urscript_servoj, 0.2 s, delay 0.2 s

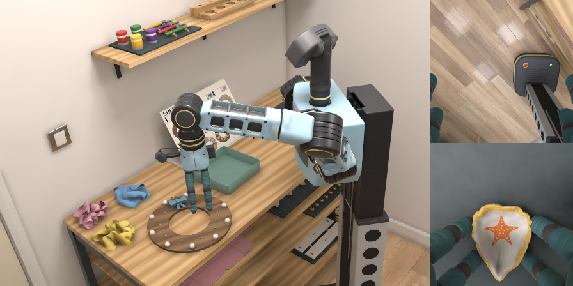R joints -32 35 94 51 30 -88 -16, -81 -718 32, 0 0 -100, 20 -98 0, 48, tips 18 -31 131, 19 33 132, -19 26 131, -19 -26 131. L joints -17 141 28 76 -43 102 -78, 451 356 525, 0 0 -100, 0 -100 0, 112, tips 19 66 131, 19 -66 131, -19 -66 131, -19 66 131. Torso joints 772. Base. Camera 422 1307 1242, -2 -85 -53, -99 9 -10
servoj([-0.5628, 0.6165, 1.6454, 0.8842, 0.5212, -1.5434, -0.2845]) # right
rq_move(147) # right
set_thumb([0.018, -0.031, 0.131]) # right
set_index([0.019, 0.033, 0.132]) # right
set_middle([-0.019, 0.026, 0.131]) # right
set_ring([-0.019, -0.026, 0.131]) # right
servoj([-0.3027, 2.4580, 0.4946, 1.3246, -0.7555, 1.7766, -1.3618]) # left
rq_move(0) # left
set_thumb([0.019, 0.066, 0.131]) # left
set_index([0.019, -0.066, 0.131]) # left
set_middle([-0.019, -0.066, 0.131]) # left
set_ring([-0.019, 0.066, 0.131]) # left
set_torso([0.772])
set_base([0.000, 0.000, 0.0000])

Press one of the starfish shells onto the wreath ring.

servoj([-0.5620, 0.6187, 1.6444, 0.8825, 0.5207, -1.5430, -0.2834]) # right
rq_move(183) # right
set_thumb([0.018, -0.024, 0.130]) # right
set_index([0.019, 0.021, 0.129]) # right
set_middle([-0.019, 0.020, 0.129]) # right
set_ring([-0.019, -0.020, 0.130]) # right
set_base([0.000, 0.000, -0.0001])
